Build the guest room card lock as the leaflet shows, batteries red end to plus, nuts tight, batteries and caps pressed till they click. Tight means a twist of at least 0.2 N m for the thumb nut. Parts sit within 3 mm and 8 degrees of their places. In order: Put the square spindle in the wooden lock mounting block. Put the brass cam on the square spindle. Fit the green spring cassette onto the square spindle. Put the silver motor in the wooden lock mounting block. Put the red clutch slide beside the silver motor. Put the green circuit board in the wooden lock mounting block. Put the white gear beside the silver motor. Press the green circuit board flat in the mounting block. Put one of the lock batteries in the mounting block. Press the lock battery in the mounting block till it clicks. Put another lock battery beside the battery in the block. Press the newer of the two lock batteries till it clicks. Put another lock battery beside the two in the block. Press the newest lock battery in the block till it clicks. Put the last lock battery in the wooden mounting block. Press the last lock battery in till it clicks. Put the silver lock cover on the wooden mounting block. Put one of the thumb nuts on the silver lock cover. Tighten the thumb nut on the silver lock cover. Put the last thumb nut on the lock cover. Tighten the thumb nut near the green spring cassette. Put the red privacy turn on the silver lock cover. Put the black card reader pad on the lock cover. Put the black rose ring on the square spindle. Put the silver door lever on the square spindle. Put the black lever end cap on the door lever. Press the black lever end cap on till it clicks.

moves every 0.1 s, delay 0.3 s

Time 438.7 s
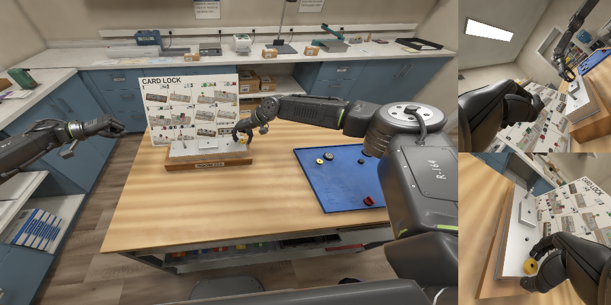C549 R514617368502600499407502536038t513514605i520565605m506564605r491534555l482533550e584554307 L409598358559573534433568470000t529446585i517465554m504466554r492468549l481468546e382565268 E495548

R500499498500473501500
R501498499500484500500
R501500498
hold
hold
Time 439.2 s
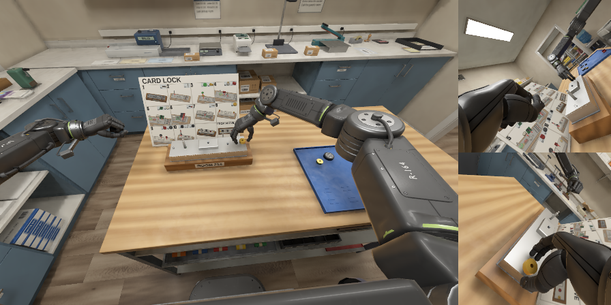C549 R514617368500600499401500485038t513514605i520565605m506564605r491534555l482533550e574561311 L409598358559573534433568470000t529446585i517465554m504466554r492468549l481468546e382565268 E495548

hold
R501499499t500503500i500497500m500497500
Rt500505500i500494500m500494500
Rt500505500
Rt500505500i500494500m500494500
Rt500505500i500494500m500494500
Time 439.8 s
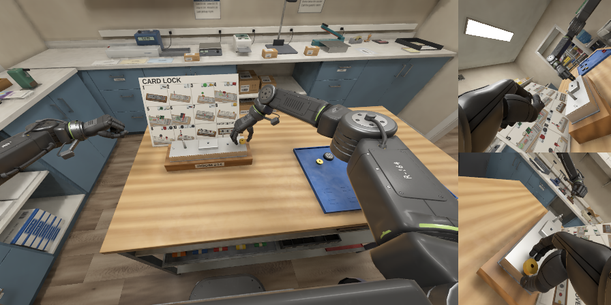C549 R514617368501600499402501481037t513515605i520564605m506564605r491534555l482533550e571561311 L409598358559573534433568470000t529446585i517465554m504466554r492468549l481468546e382565268 E495548

Rt500504500i500494500m500494500
Ri499494500m500494500
Rt500503499i499498499m499498499
Rt500509498i499496499m499496498r500500499l500500499
Rt501515496i499494498m499495497r500500497l500500498
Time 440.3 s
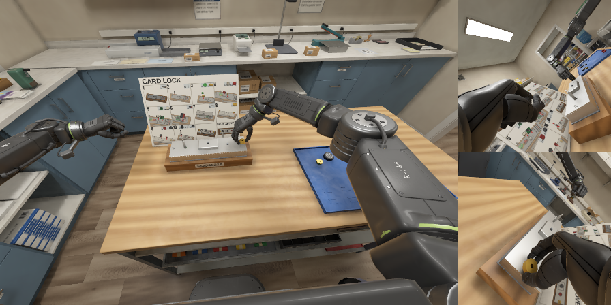C549 R514617368501600499402501481021t513521605i521554606m506555606r491534555l482533550e571561311 L409598358559573534433568470000t529446585i517465554m504466554r492468549l481468546e382565268 E495548

Rm500494497l501500498
Rt501515496i499492497m500493497l501501498
Rr500500498l501501498
Rr500500498
Rr500500498l500500498
Rt500510498i499494499m500495499r500500498l500500498
Rr500500498
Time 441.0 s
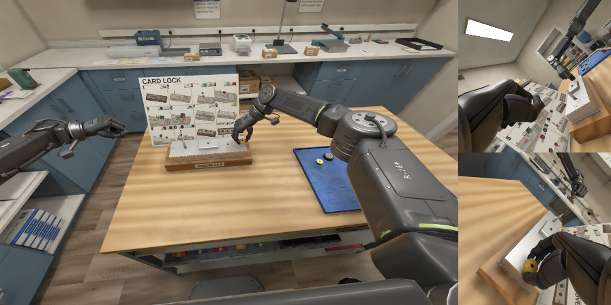C549 R514617368501600499402501481019t513523604i520554605m505554605r491534552l482534546e571561311 L409598358559573534433568470000t529446585i517465554m504466554r492468549l481468546e382565268 E495548

R501499498501503500500r500501498l500500498
R501499499501510500500m500495498r500501498
R501499499500519500500
R501499499500527500500
R501499499500532501500e524488493
R502499499501535501500t502512497m500495498r500501499l500501500
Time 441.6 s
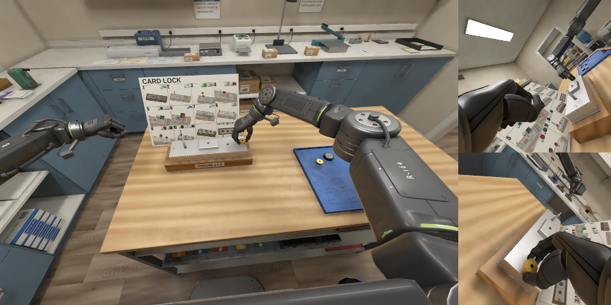C549 R514617368501600500401501486019t512522605i521554606m505554606r492535548l482534543e573561311 L409598358559573534433568470000t529446585i517465554m504466554r492468549l481468546e382565268 E495548

R502499499501536501500t502513496i498494498m500494498
R502499499500536500500t502514496i498493498
R502499499500536500500t502514496i498492497m500493497
R501499499500536501500e498465498
R501499498500536501500e492464500
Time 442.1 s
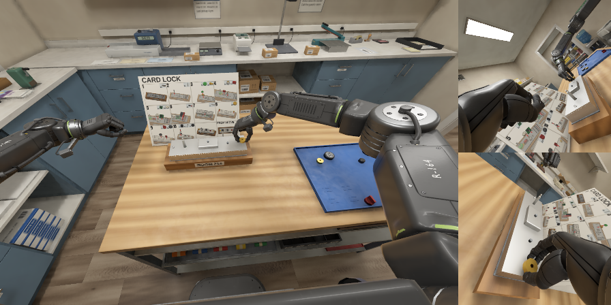C549 R514616368501600500405501532019t512522605i520554606m505554606r492536547l482535543e582554308 L409597358559573534433568470000t529446585i517465554m504466554r492468549l481468546e382564268 E495548

R501499498500535501500e490471500
R502499498500536501500e492485501
R501500498500536500500e493495502
R501500499501537500500e490499504
R500499499501537500500
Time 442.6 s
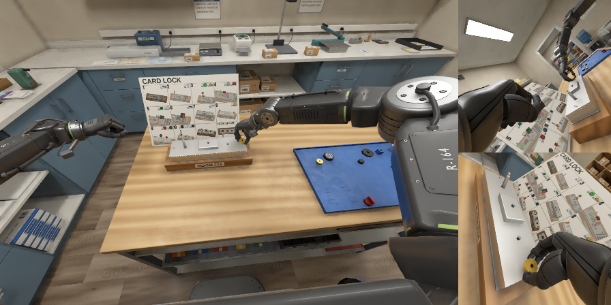C549 R514617368501600499428501570019t513522604i520554605m506554605r492536547l482535543e582543307 L409598358559573534433568470000t529446585i517465554m504466554r492468549l481468546e382564268 E495548

R500499499501537500500
R500499499501537500500
R500499499501536500500
R500499499500536500500e476501507
R501500499500536500500e473501508
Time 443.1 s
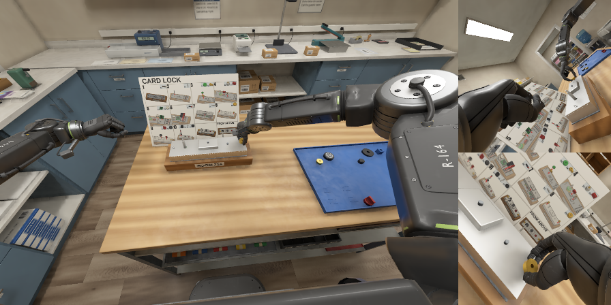C549 R514617368500600499476501597019t512523604i520554605m506554605r492536547l482535543e579541308 L409598358559573534433568470000t529446585i517465554m504466554r492468549l481468546e382564268 E495548

R501500499500537500500e470500507
R501500499500533500500e471499506
R501500499500527500500t504515496i499493498e475500505
R501500499500518500500
hold
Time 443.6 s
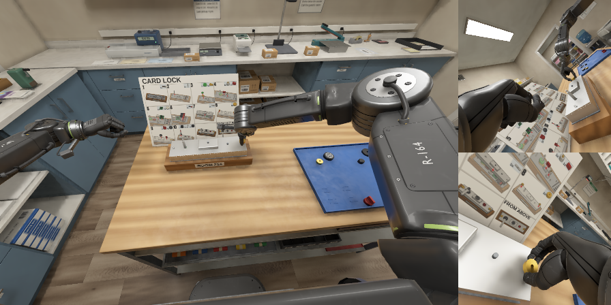C549 R514617368500600500526500597019t511522604i520553605m506554605r492536547l482535543e570541311 L409598358559573534433568470000t529446585i517465554m504466554r492468549l481468546e382564268 E495548

hold
hold
hold
Rt502508498i499497499m500497499
Rt500499500i500499500m500499500
